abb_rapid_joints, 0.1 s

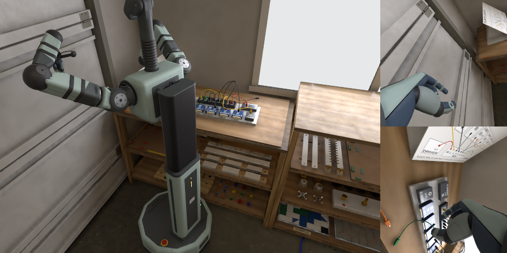R joints 130 15 7 114 56 -28 22, 324 -368 217, -71 3 -70, 32 -88 -36, 12, tips 13 22 104, 13 56 105, 6 36 62, -8 34 55. L joints 163 56 56 114 69 -25 -50, 435 246 502, 0 0 -100, -93 36 0, 11, tips 13 -23 105, 13 -56 105, 5 -36 62, -8 -34 55. Torso joints 839. Base. Camera -792 718 996, 53 -61 -58, -77 -64 -3
T_ROB_R: MoveAbsJ [130.4,15.4,7.1,114.1,56.2,-27.8,22.3], vmax, fine, tool0;
T_ROB_R: g_MoveTo 11.6;
T_ROB_R: Set_thumb [12.8,22.1,104.5];
T_ROB_R: Set_index [12.5,56.3,105.5];
T_ROB_R: Set_middle [5.6,36.3,62.4];
T_ROB_R: Set_ring [-8.3,33.6,55.1];
T_ROB_L: MoveAbsJ [163.4,55.8,56.3,113.9,69.5,-25.3,-49.5], vmax, fine, tool0;
T_ROB_L: g_MoveTo 10.7;
T_ROB_L: Set_thumb [13.2,-23.0,104.8];
T_ROB_L: Set_index [12.8,-56.4,105.3];
T_ROB_L: Set_middle [5.2,-36.3,61.9];
T_ROB_L: Set_ring [-8.4,-33.6,55.3];
Set_torso [839.3];
Set_base [0.0,0.0,0.0];

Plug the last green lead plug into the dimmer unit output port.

T_ROB_R: MoveAbsJ [130.2,19.2,5.0,114.5,52.4,-27.1,13.8], vmax, fine, tool0;
T_ROB_R: g_MoveTo 11.3;
T_ROB_R: Set_thumb [12.7,22.2,104.5];
T_ROB_R: Set_index [12.4,56.0,105.4];
T_ROB_R: Set_middle [5.5,36.2,62.2];
T_ROB_R: Set_ring [-8.2,33.7,54.9];
T_ROB_L: MoveAbsJ [163.4,55.7,56.3,113.9,69.5,-25.3,-49.5], vmax, fine, tool0;
T_ROB_L: Set_thumb [13.5,-22.5,104.2];
T_ROB_L: Set_index [12.7,-56.4,105.3];
T_ROB_L: Set_middle [5.1,-36.3,61.5];
T_ROB_L: Set_ring [-8.4,-34.0,54.7];
